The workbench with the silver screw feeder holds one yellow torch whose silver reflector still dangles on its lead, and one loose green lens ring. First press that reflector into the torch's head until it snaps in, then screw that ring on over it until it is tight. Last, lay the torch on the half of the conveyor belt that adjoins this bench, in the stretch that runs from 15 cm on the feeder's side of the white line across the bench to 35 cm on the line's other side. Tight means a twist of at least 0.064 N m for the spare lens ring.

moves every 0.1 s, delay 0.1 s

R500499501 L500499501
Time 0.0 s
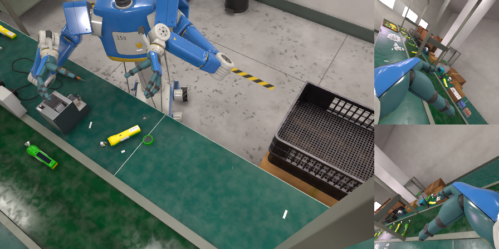C558 R370704427574518436434507426096t515488623i521606624m504606625e309764490 L442702424428526436434499575096t515512623i521394624m504394625e522746480

B501503497
B502510490
B504521480
B506533470
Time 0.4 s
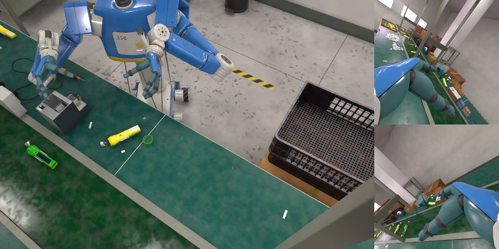C558 R368705428573518434432508427096t515488623i521606624m504606625e311764492 L441702423426526438436500577096t515512623i521394624m504394625e524746476

R508497501 B509543461
B511551452
B513558445
B514564439
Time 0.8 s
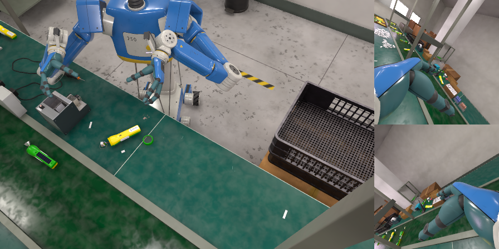C558 R373704430563518425423507437096t515488623i521606624m504606625e323764501 L444702416418526448446499584096t515512623i521394624m504394625e532746458

B516567435
B517569433
B517569433
B516568435
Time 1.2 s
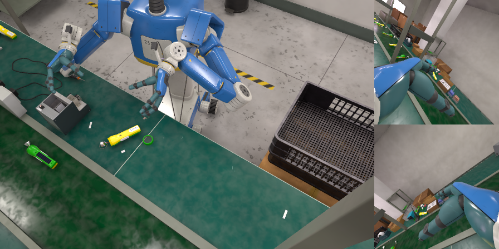C558 R376704433548518414412507452096t515488623i521606624m504606625e341764512 L444702405410526464463499593096t515512623i521394624m504394625e538746430

B515564439
L499498502 B513560442
B511553449
B509545458
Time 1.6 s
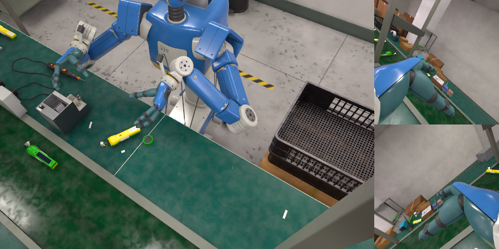C558 R381704434533519408406507467096t515488623i521606624m504606625e358764518 L443703395405525480479499598096t515512623i521394624m504394625e539746405

B508536467
B505524476
B503514486
hold
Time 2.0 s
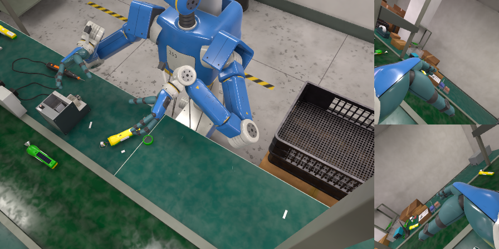C558 R383704434526519405404507474096t515488623i521606624m504606625e366764521 L442703391404525487486499599096t515512623i521394624m504394625e537745394

hold
hold
hold
hold
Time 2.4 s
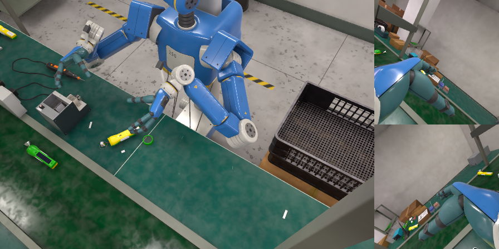C558 R381704435526518405404507475096t515488623i521606624m504606625e366764520 L440702392404526487486499599096t515512623i521394624m504394625e538746394

hold
hold
hold
hold
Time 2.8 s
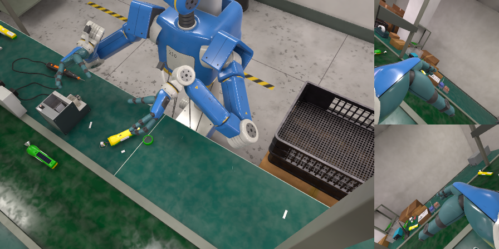C558 R382704434526518405404507475096t515488623i521606624m504606625e366764520 L441702392404526487486499599096t515512623i521394624m504394625e538746394

L499509505500501495500t500489501i500511501m500512500
L498521509501501489500
L495536515502502482500t500487501i500513501m500512500
L493545519502502478500t500496500i500501500m500501500
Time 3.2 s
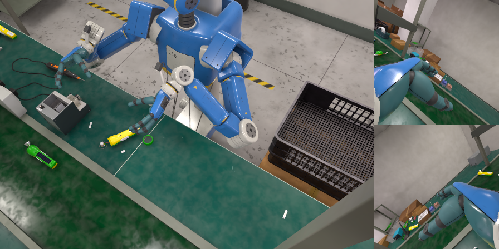C558 R382704434526518405404507475096t515488623i521606624m504606625e366764520 L440710394408537488487500599080t515501624i521406626m504405625e537745393

L492551521502503476500t500485501i500509501m500505500e490496498
L492552521503503475500t500495500i500502500m500502500e487496497
L492552521503503474500t501482500i500511500m500507500e485488496
L492552521503503474500t500500499i500499500m500502500e486476495
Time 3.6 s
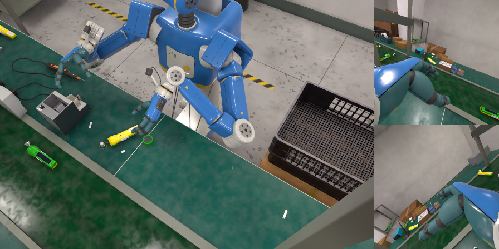C558 R382704434526518405404507475096t515488623i521606624m504606625e366764520 L438731402424565492491502600065t515490625i521412626m504409625e532743393

L492553520502503474500t500506499i500498499e487468494
L493553520502503475500e484464495
L492553520503503475500e474468497
L492554521503503475500e466471499
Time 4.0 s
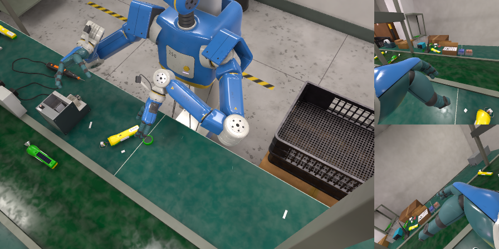C558 R382704435526518405404507475096t515488623i521606624m504606625e366764520 L435753410449586496496503600070t515495624i521410625m504410625e526731391

L491555520503503476500e463475501
L491555520503503477500e459473504
L492555520503502478500e455476507
L494554520502502480500e452488511
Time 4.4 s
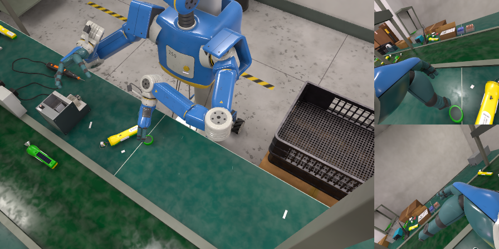C558 R382704435526518405404507475096t515488623i521606624m504606625e366764520 L433775418478597499499501600071t515496624i521410625m504410625e510721393

L495548518501502483500e459503510
L496542516502502486500e464507511
L497530512502501489500e473503509
L498519508501501493500e481499507
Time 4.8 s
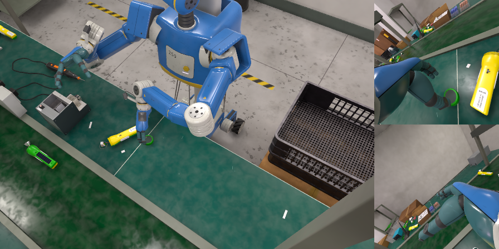C558 R382704435526518405404507475096t515488623i521606624m504606625e366764520 L432792424498600501501499600071t515496624i521410625m504410625e496722398

L500509504
hold
L501500500500500500500
L501499500
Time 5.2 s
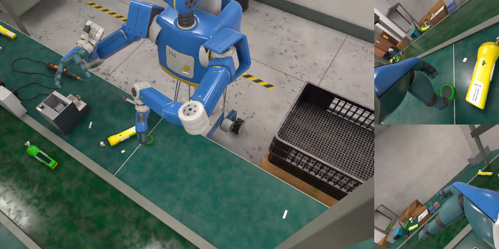C558 R382704435526518405404507475096t515488623i521606624m504606625e366764520 L432795425501600501502499600071t515496624i521410625m504410625e493722399

hold
L503502500
L505509499
L507518499
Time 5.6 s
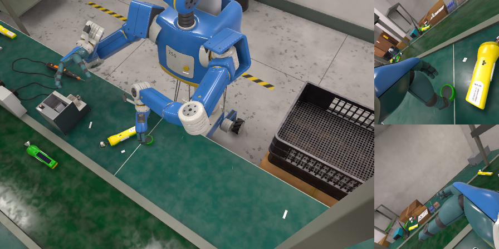C558 R382704435526518405404507474096t515488623i521606624m504606625e366764520 L432796424501600500502500600071t515496624i521410625m504410625e494723399

L507524499
L506525500
L504520501500500500500
L502515501
